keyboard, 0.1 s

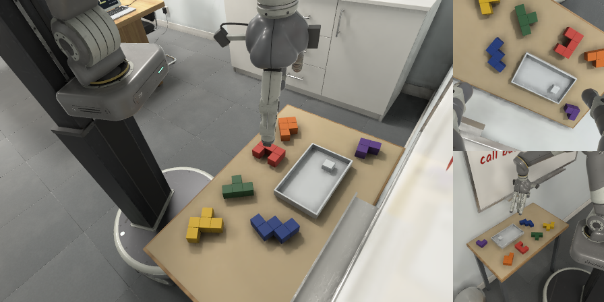R 57 326 410, 0 100 0, 27 0 96, 143, tips 0 -85 177, 30 124 158, 0 81 179, -30 124 158. Base. Camera 646, -9 74 67, 99 12 0

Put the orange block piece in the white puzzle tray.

> d5 f15 w16 q1 x15 thumb 0 3 0 middle 0 -4 0
